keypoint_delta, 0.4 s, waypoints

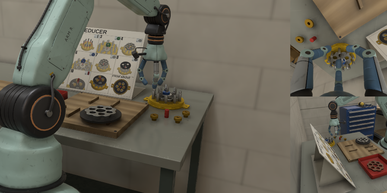R 48 306 1124, 1 100 1, -12 -1 99, 45, tips 0 -30 146, 27 15 146, -26 15 146. Base. Camera 409, 2 31 95, 100 -6 0

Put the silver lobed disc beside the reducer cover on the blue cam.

R396512389502500493495501501t500500500i500500500m500500500 B500500500
